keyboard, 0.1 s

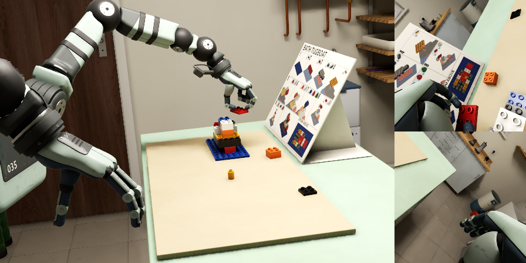R -149 276 634, 0 100 0, 100 0 -1, 81, tips 13 -10 103, 18 89 104, 3 89 105, -11 90 102. L 94 363 1497, 0 100 -3, -96 1 28, 17, tips 14 -19 91, 14 -58 92, 5 -38 53, -8 -37 48. Base. Camera 490, -2 27 96, 100 8 0

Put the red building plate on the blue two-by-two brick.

L> a7 w2 e4 x15
